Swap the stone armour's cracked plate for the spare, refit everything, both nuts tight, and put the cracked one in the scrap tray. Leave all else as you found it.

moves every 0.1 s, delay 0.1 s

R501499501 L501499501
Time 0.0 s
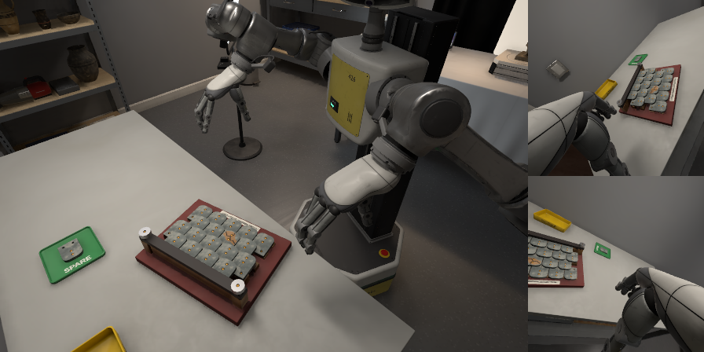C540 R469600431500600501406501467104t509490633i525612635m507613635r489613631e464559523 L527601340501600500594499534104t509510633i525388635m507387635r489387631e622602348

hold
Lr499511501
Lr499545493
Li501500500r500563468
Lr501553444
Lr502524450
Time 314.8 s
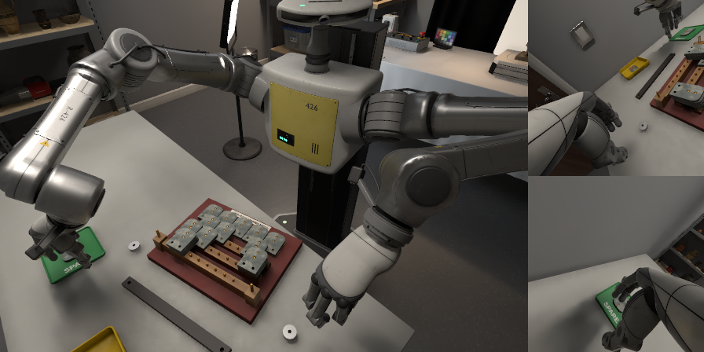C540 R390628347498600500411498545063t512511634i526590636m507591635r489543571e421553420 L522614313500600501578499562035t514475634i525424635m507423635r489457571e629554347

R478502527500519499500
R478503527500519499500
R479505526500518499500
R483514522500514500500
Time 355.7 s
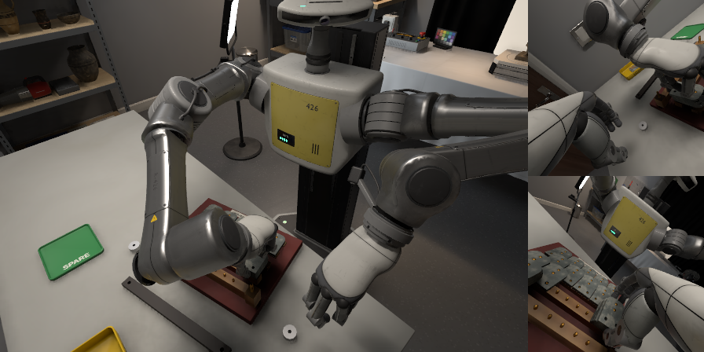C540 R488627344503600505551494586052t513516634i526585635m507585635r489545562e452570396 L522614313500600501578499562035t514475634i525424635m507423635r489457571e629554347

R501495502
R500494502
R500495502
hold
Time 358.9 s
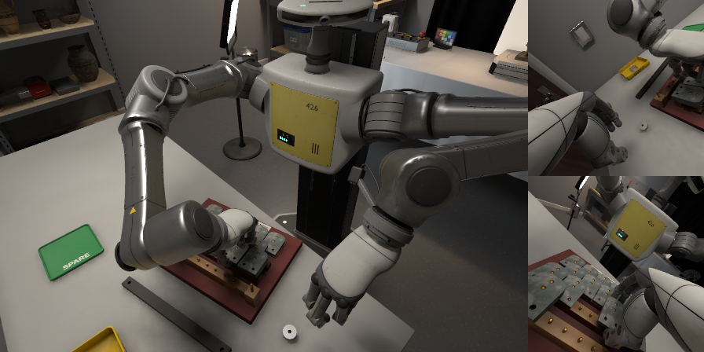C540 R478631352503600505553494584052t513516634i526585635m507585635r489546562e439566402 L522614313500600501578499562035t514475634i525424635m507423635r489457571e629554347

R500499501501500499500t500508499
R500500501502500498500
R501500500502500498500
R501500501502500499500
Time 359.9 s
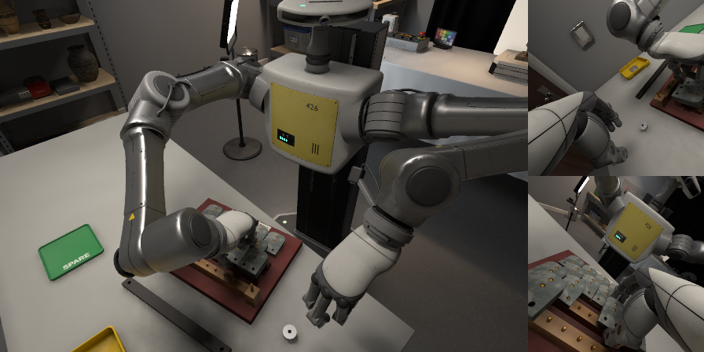C540 R478631352506599509553490584052t513517634i526585636m507585635r489546562e441569401 L522614313500600501578499562035t514475634i525424635m507423635r489457571e629554347

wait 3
R500499502499501501500
R500500502
hold
R500501502
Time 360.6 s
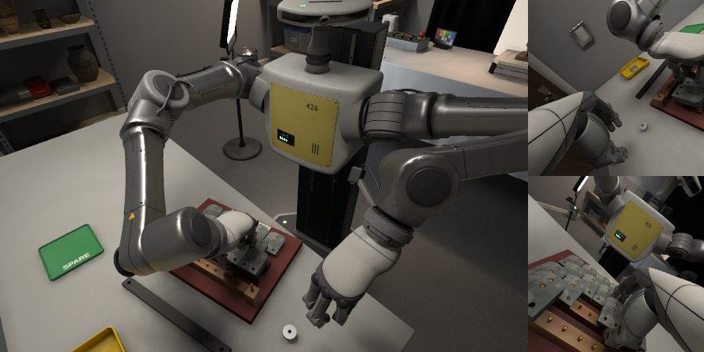C540 R478632352505600508554491584052t513517634i526585636m507585635r489546562e440568401 L522614313500600501578499562035t514475634i525424635m507423635r489457571e629554347

R500501501
R500502501
R500502502
R500502502
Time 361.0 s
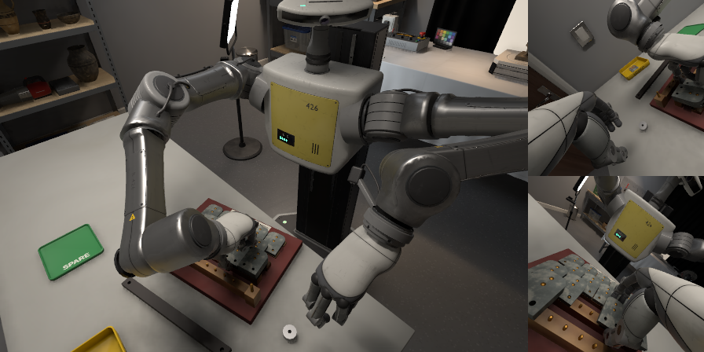C540 R478633352505600508554491584052t513517634i526585636m507585635r489546562e440569401 L522614313500600501578499562035t514475634i525424635m507423635r489457571e629554347

R500502501
hold
R500500502
hold
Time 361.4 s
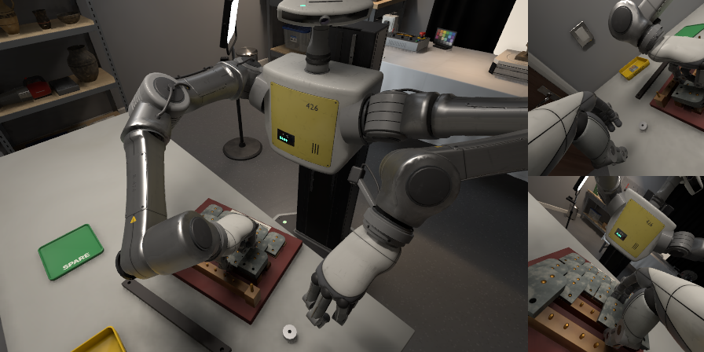C540 R478634352505600508554491584052t513517634i527585636m507585635r489546562e440569401 L522614313500600501578499562035t514475634i525424635m507423635r489457571e629554347

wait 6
Rt501504500i500498500m500498500
Rt500501500i500499500m500499500
Rt500499500i500501500m500501500
hold
Rt500499500i500502500m500502500
Rt500499500m500502500
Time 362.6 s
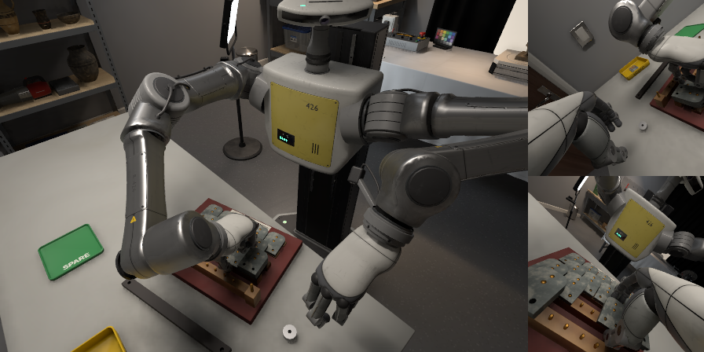C540 R478634352505600508554490584055t513515634i527586636m507586635r489546562e440569401 L522614313500600501578499562035t514475634i525424635m507423635r489457571e629554347

Rt500498500i500502500m500502500
Rm500502500
hold
Rt500498500
hold
Rt500497500
Rm500499500
R500500501
hold
Rt499496500
Rm500499500
hold
R499498500
R499490501499499500500m500499500
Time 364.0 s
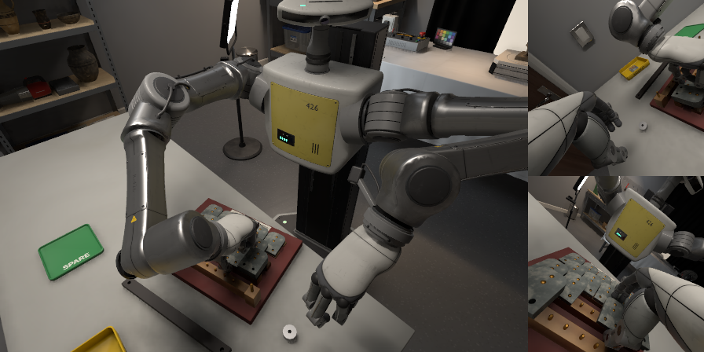C540 R478634352505600508554491584057t513515634i527588636m507588635r489546562e440570401 L522614313500600501578499562035t514475634i525424635m507423635r489457571e629554347

R499479501t499495499
R495472503
R489472505t500499500i500502500m500502500r500499503
R475479507500499501500t500501501i499501500r500499505
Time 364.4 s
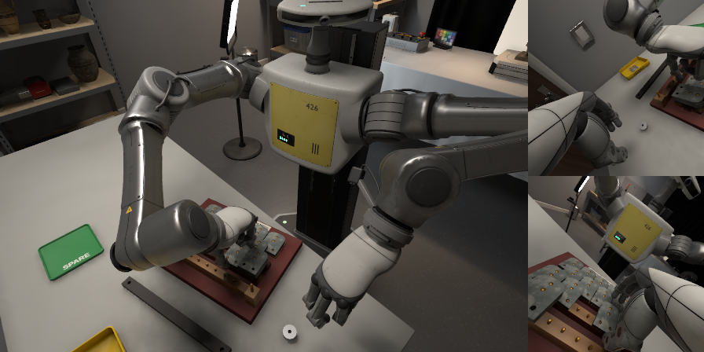C540 R477625352505600507553492584061t512510633i527588636m507587635r489546562e439564403 L522614313500600501578499562035t514475634i525424635m507423635r489457571e629554347

R463487509499498501500i499502500m500503501r500498507
R456494512t500501500e481494513
R454498513499498501500r500499504
R456501512
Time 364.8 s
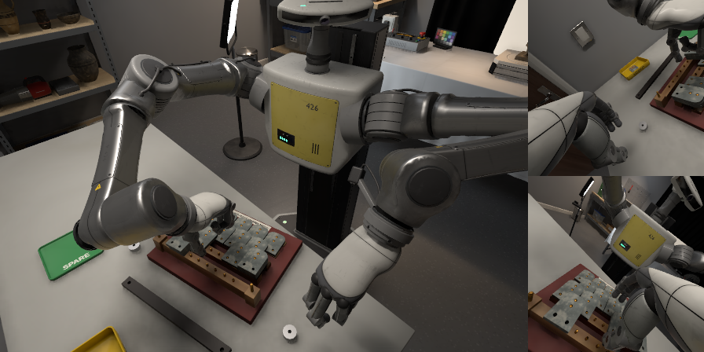C540 R462621355504600506552493585062t512511634i526590636m507590636r489544569e431561409 L522614313500600501578499562035t514475634i525424635m507423635r489457571e629554347

R461504509r500500502
R475504506
R490502503500499501500
hold
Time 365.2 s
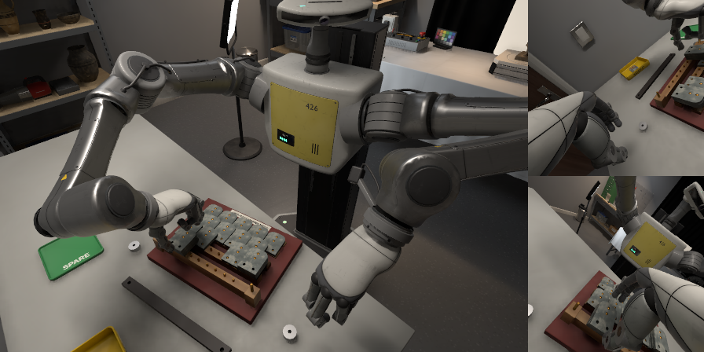C540 R448622358504600505551493586062t512512634i526590636m507590636r489544571e426562412 L522614313500600501578499562035t514475634i525424635m507423635r489457571e629554347

hold
R501499502500500500500
hold
hold
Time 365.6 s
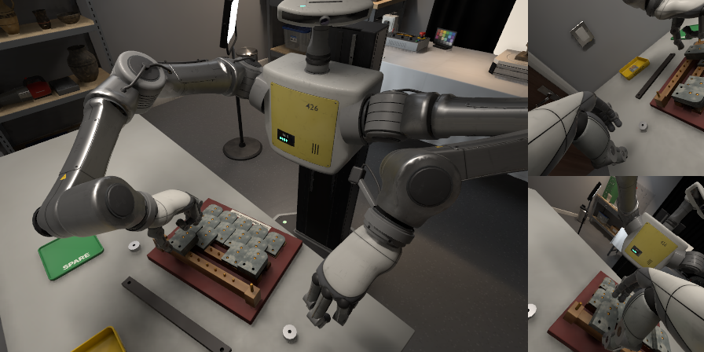C540 R448622358503600505550494586062t512512634i526590636m507590636r489544571e427562412 L522614313500600501578499562035t514475634i525424635m507423635r489457571e629554347

hold
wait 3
R499503502500501499500
R499506502
R499508502
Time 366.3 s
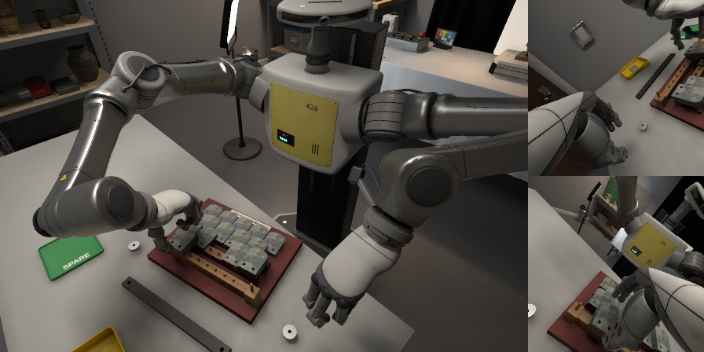C540 R448623358504600506551493586062t512512634i526590636m507590636r489544571e426563412 L522614313500600501578499562035t514475634i525424635m507423635r489457571e629554347

R500507502499500500500
R500505502
R500503502
R500503502
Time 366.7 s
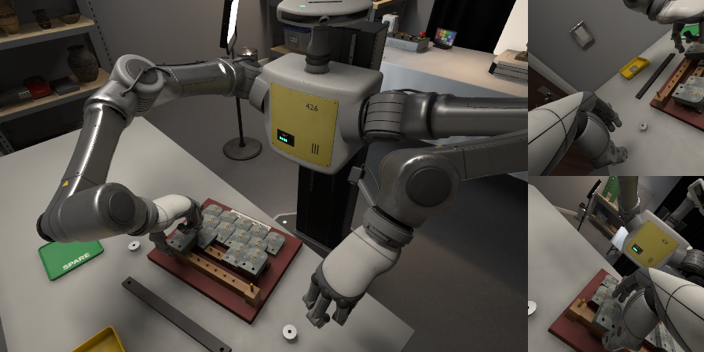C540 R448626358504600505551494586062t512512634i526590636m507590636r489544571e425564412 L522614313500600501578499562035t514475634i525424635m507423635r489457571e629554347

R500503502
hold
hold
hold
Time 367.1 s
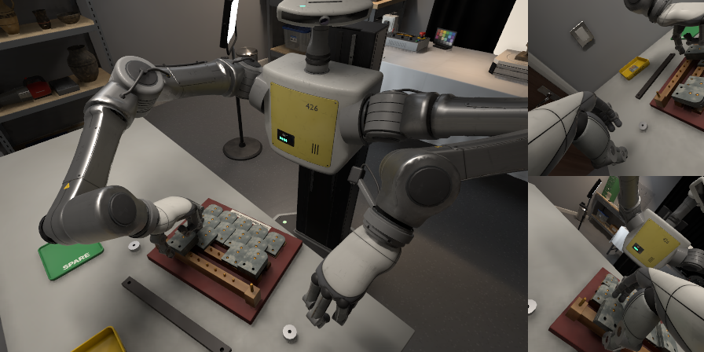C540 R448627358504600505551494586062t512512634i526590636m507590636r489544571e425564412 L522614313500600501578499562035t514475634i525424635m507423635r489457571e629554347

Rt501504500i500497500m500496500
Rt501505500i500495500m500495500
Rt501505500m500495500
Rt501504500i500495500m500495500
Rt500501500i500499500m500499500
Rt500505500i500498500m500498499r500500499
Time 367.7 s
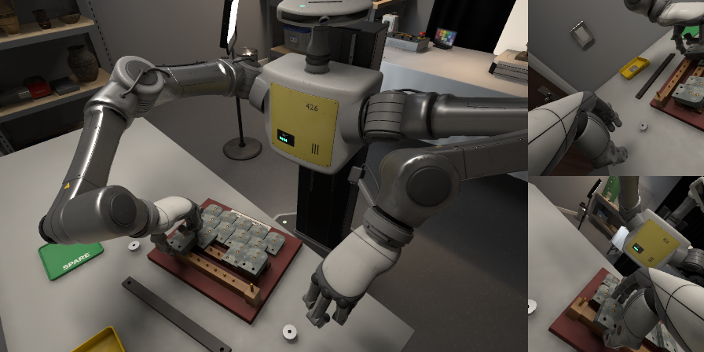C540 R448627358504600505551494586054t513515634i526585636m507585636r489544571e425564412 L522614313500600501578499562035t514475634i525424635m507423635r489457571e629554347

Rt500508500i500498500m500497499r500500497
Rt501508499i500496499m500496499
R500500502t500508499r500500497
Rt500508499m500495499r500500497
Rt500508499i499496500r500500497
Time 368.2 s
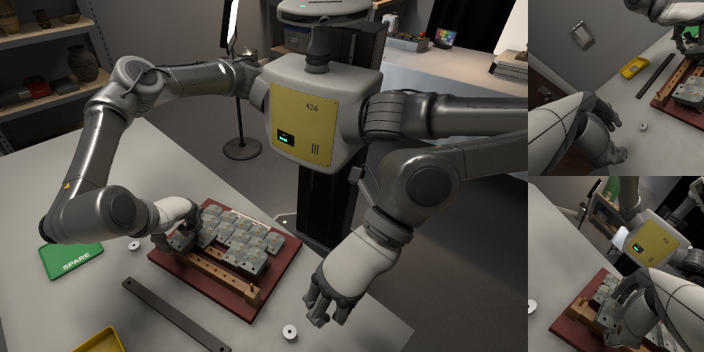C540 R448627358504600505551494586052t513516634i526585635m507585635r489544568e425564412 L522614313500600501578499562035t514475634i525424635m507423635r489457571e629554347

Rt500508499r500500497
hold
R499499501t500508499r500501497
R499498501
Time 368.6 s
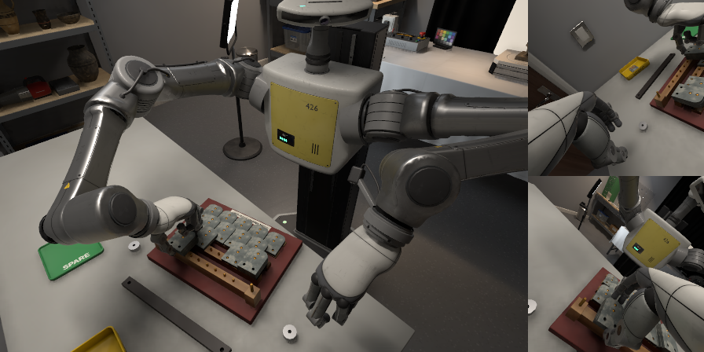C540 R448627358504600505551494586052t513516634i525585635m507585635r489544564e425564412 L522614313500600501578499562035t514475634i525424635m507423635r489457571e629554347

hold
R500497502
R500496502
R500495502
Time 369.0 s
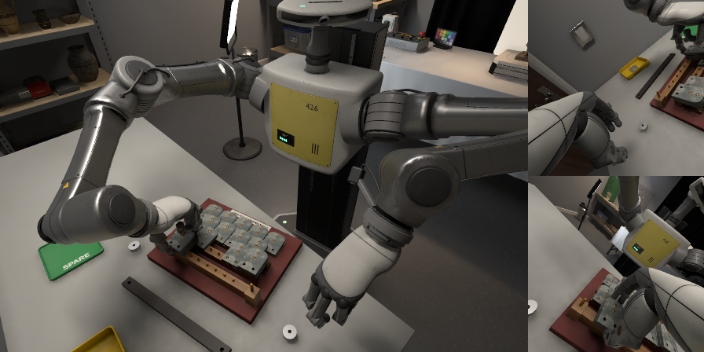C540 R448626358504600505551494586052t513516634i525585635m507585635r489545562e425564412 L522614313500600501578499562035t514475634i525424635m507423635r489457571e629554347

R500495502
R500494502
R500495501
hold
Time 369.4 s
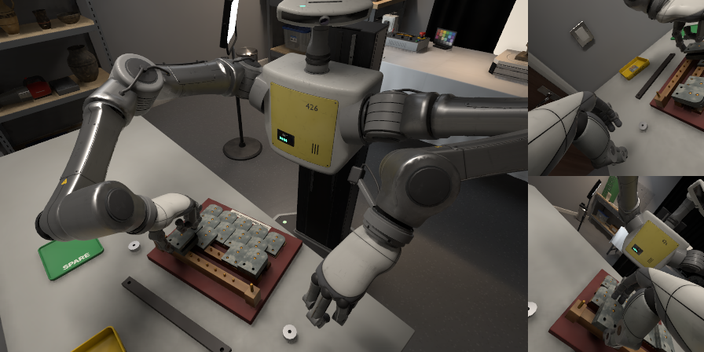C540 R448625358504600505551494586052t513516634i525585635m507585635r489545562e425563412 L522614313500600501578499562035t514475634i525424635m507423635r489457571e629554347

hold
Rt500508499r500501499
Rt500508499
Rt500508499
Rt500508499
Rt500508500
R500499502t500508500
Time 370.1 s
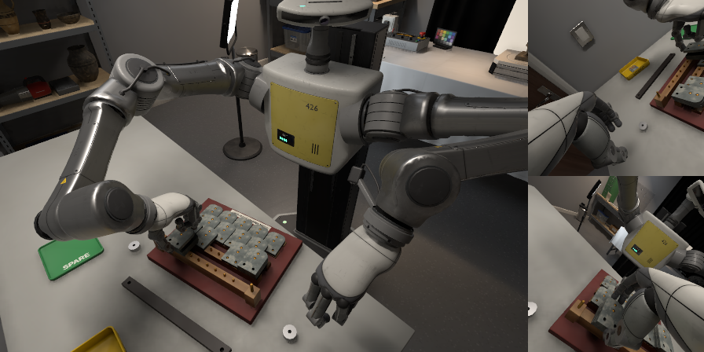C540 R448625358504600505551494586052t513516634i525585635m507585635r489546561e425563412 L522614313500600501578499562035t514475634i525424635m507423635r489457571e629554347

Rt500508499m500496499
R505499502t500508499
R515499502500501499500t500508499
R523499502t500508499
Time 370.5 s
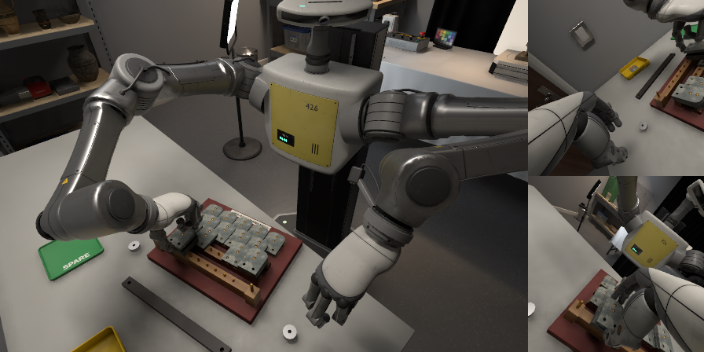C540 R451625358504600505551493586052t513516634i525585635m507584635r489546561e426563412 L522614313500600501578499562035t514475634i525424635m507423635r489457571e629554347

R526499502500501500500t500508499
R526499502t500508499
R526500502500501500500t500508500
R525502502t500508500e510499493
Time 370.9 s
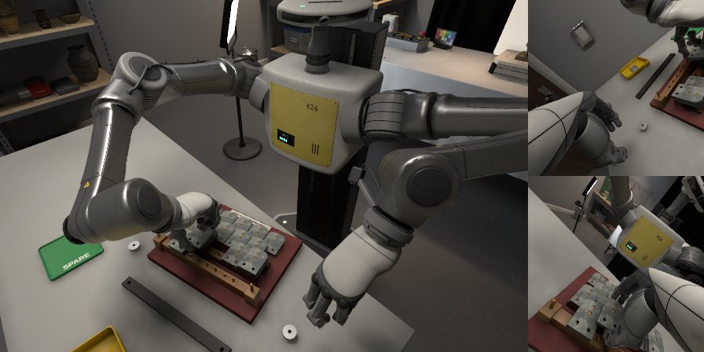C540 R461625358504600505552494585052t513516634i525585635m507584635r489546561e429562410 L522614313500600501578499562035t514475634i525424635m507423635r489457571e629554347

R523504502500501499500t500508499i500497500
R517507502t500508499
R509510502t500508499m499497500
R502511502t500508499
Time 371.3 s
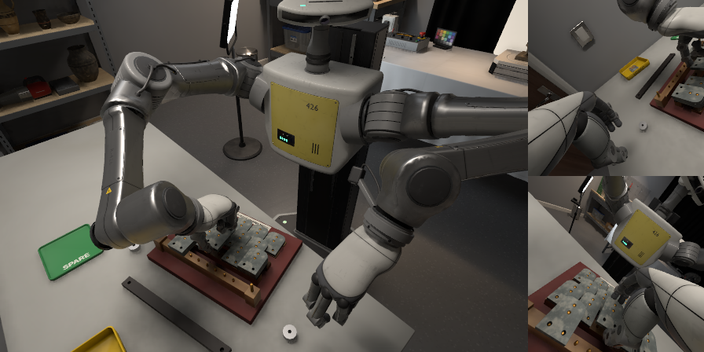C540 R469628358504600505553493585052t513516634i526585636m507585635r489546561e431562409 L522614313500600501578499562035t514475634i525424635m507423635r489457571e629554347

R500508501t500508499
R500504501t500508499m500496499
Rt500507499i500496499
Rt500507499
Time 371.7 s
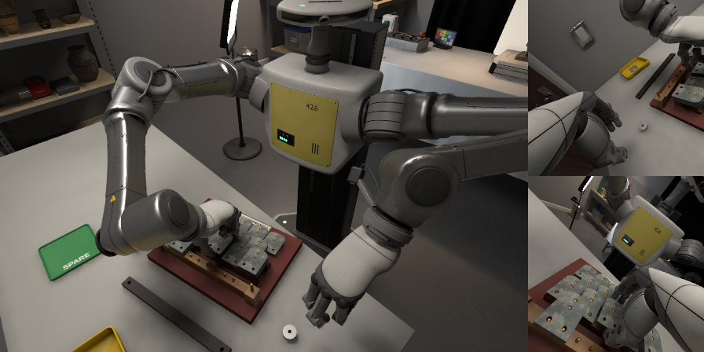C540 R469631358505600505553493585052t513516634i526585636m507585635r489546561e431564408 L522614313500600501578499562035t514475634i525424635m507423635r489457571e629554347

R499499502t500508499
Rt500508499
Rt500508499
Rt500508499
Rt500508499
Rt500508499
Rt500508499
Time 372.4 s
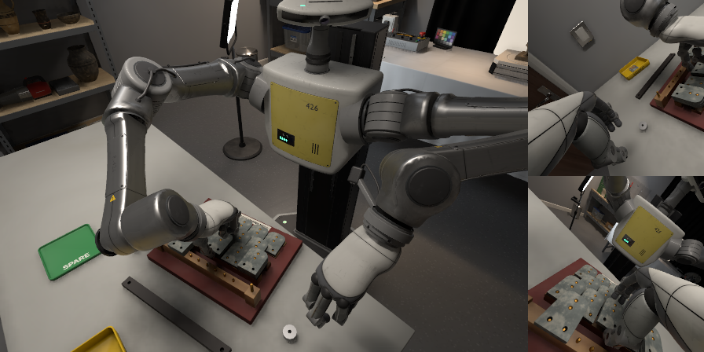C540 R469631358505600505553493585052t513516634i526585635m507585635r489546561e430564408 L522614313500600501578499562035t514475634i525424635m507423635r489457571e629554347

Rt500508499
Rt499508499
R500499501500500501500t499508499
R500500501t499508499
R500500501501500501500t499508499
R500500500t499508499
Rt499508499
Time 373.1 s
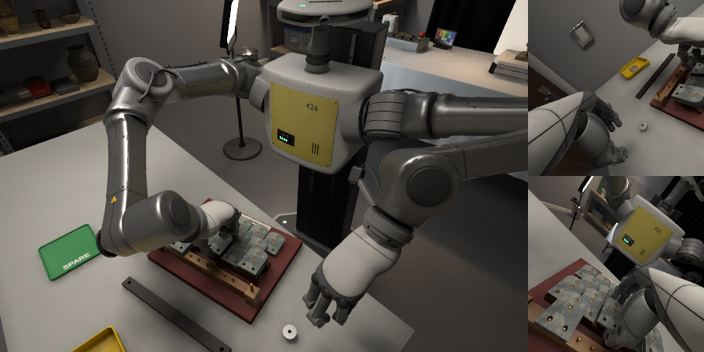C540 R469631358504600506553493584052t513516634i526585635m507585635r489546561e431564408 L522614313500600501578499562035t514475634i525424635m507423635r489457571e629554347

Rt499508499
Rt499508499
Rt499508499
Rt499508499
Rt499508499
Rt499508499
Rt499508499
Rt499508499
Rt499508499
R500499502500500499500t499508499
Rt499508499
R500500502t499508499
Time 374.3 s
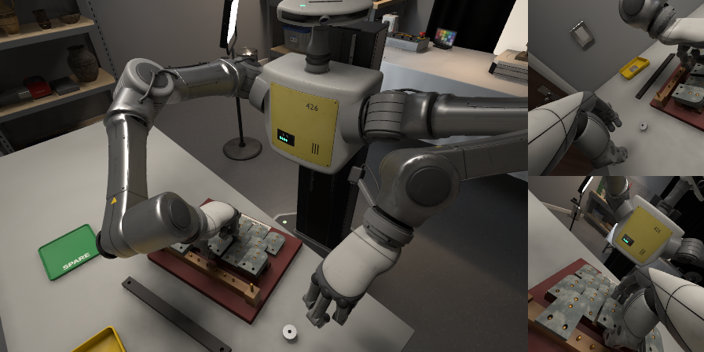C540 R469631358504600506553492584052t513516634i526585635m507585635r489546561e431564408 L522614313500600501578499562035t514475634i525424635m507423635r489457571e629554347

Rt499508499
R500501502t499508499
R500502502t499508499
R500503502t499508499
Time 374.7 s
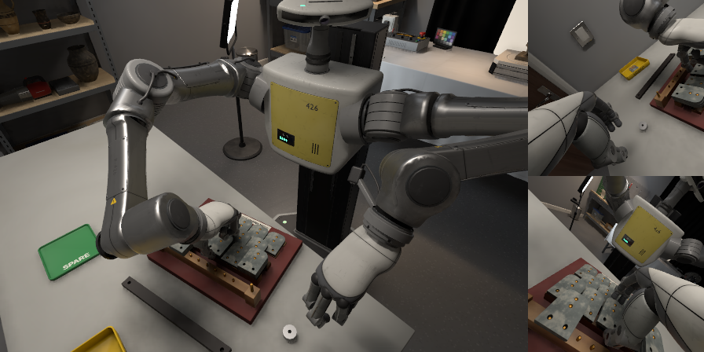C540 R469632358504600506553492584052t513516634i526585635m507585635r489546561e431565407 L522614313500600501578499562035t514475634i525424635m507423635r489457571e629554347

R500502502t499508499
R500502502t499508499
R500502502t499508499i499497500
R500502502t499508499
